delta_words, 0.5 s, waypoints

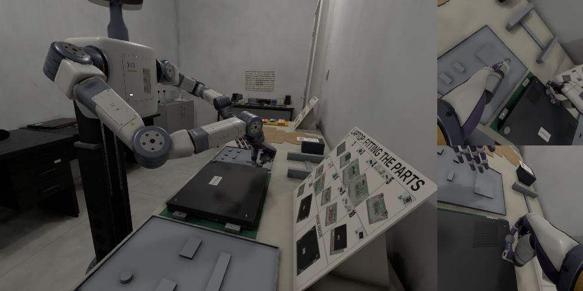R 173 332 783, 1 100 2, 74 -2 68, 9, tips 17 30 107, 18 63 108, 6 45 63, -10 43 56, -22 42 51. L 105 270 966, 1 50 -86, -70 -61 -37, 30, tips 56 -104 74, 27 -143 97, 4 -154 102, -18 -145 97, -40 -123 85. Base. Camera 380, 1 30 95, 100 -3 0

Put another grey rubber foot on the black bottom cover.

R right 26 down 18 away 42 cw 1 close 9t500503498i501494497m500500500r500500500l500500500 L right 0 close 1t501500500i500500500m500501501r500500500l500500500
